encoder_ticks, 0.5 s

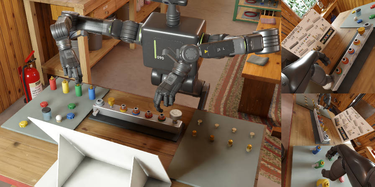R joints 137 82 -111 111 114 -68 -21, 435 -329 99, 0 1 -100, 65 76 1, 43, tips 15 18 124, 24 75 125, 6 75 125, -10 40 66, -22 39 59. L joints 139 43 -115 112 91 -55 46, 512 119 123, 0 0 -100, -91 42 0, 38, tips 15 -21 125, 24 -74 126, 6 -74 125, -10 -40 66, -21 -39 59. Torso joints 180. Base. Camera 1540 442 896, -77 -32 -56, -38 92 0
3608,2984,781,3316,3341,1275,1805,43,15,18,124,24,75,125,6,75,125,-10,40,66,-22,39,59,3624,2537,742,3317,3085,1423,2566,38,15,-21,125,24,-74,126,6,-74,125,-10,-40,66,-21,-39,59,180,0,0,2048

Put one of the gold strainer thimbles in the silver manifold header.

3607,2983,780,3314,3341,1276,1804,43,15,17,124,24,75,125,6,75,125,-10,40,66,-21,39,59,3629,2721,708,3316,3099,1401,2393,38,15,-20,125,24,-74,126,6,-74,125,-10,-40,66,-21,-39,59,180,0,0,2048
